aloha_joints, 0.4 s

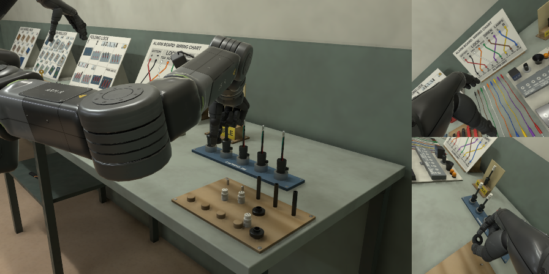R joints 112 85 -91 108 108 -64 -7, 451 -349 922, -9 15 -98, 85 53 0, 12, tips 15 26 124, 16 62 125, 7 45 63, -10 42 56, -22 41 51. L joints 115 71 -58 108 87 -103 35, 439 361 1104, 0 0 -100, -100 0 0, 96, tips 15 12 123, 21 -106 124, 4 -106 125, -13 -107 122, -28 -104 102. Torso joints 179. Base. Camera -113 -926 1197, 64 70 -32, 74 -68 0
[2.009, 1.242, -1.007, 1.890, 1.520, -1.805, 0.607, 1.00, 0.015, 0.012, 0.123, 0.021, -0.106, 0.124, 0.004, -0.106, 0.125, -0.013, -0.107, 0.122, -0.028, -0.104, 0.102, 1.949, 1.478, -1.595, 1.891, 1.893, -1.120, -0.114, 0.12, 0.015, 0.026, 0.124, 0.016, 0.062, 0.125, 0.007, 0.045, 0.063, -0.010, 0.042, 0.056, -0.022, 0.041, 0.051, 0.179, 0.000, 0.000, 0.000]

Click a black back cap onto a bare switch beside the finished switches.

[2.001, 1.246, -1.010, 1.894, 1.519, -1.797, 0.608, 1.00, 0.015, 0.012, 0.123, 0.021, -0.106, 0.124, 0.004, -0.106, 0.125, -0.013, -0.107, 0.122, -0.028, -0.104, 0.102, 2.010, 1.226, -1.621, 1.631, 1.918, -1.150, -0.112, 0.00, 0.016, 0.037, 0.122, 0.017, 0.051, 0.122, 0.007, 0.045, 0.063, -0.011, 0.042, 0.056, -0.021, 0.041, 0.051, 0.182, 0.000, 0.000, 0.000]
